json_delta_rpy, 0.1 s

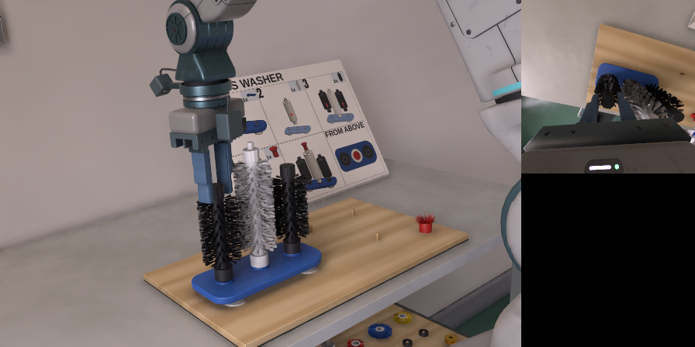R 511 164 175, 0 0 -100, 53 -85 0, 33. Camera -234 418 434, 88 -38 -29, -42 -91 -7

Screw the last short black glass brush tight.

{"arm": {"position": {"x": -0.7, "y": -0.5, "z": -0.4}, "rotation": {"roll": 0.0, "pitch": 0.0, "yaw": 11.4}}}
